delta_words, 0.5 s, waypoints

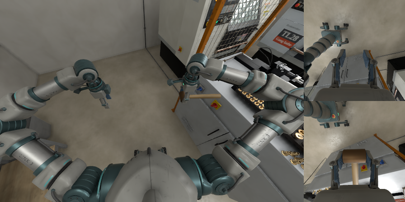R 181 480 332, 1 100 -1, -5 1 100, 58. L -243 480 296, 0 100 0, -9 0 100, 50. Base. Camera 648, 0 85 53, 100 0 0

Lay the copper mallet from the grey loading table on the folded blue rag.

R right 1 up 2 tipaway 0 close 10 L right 1 tipaway 0 B375498609
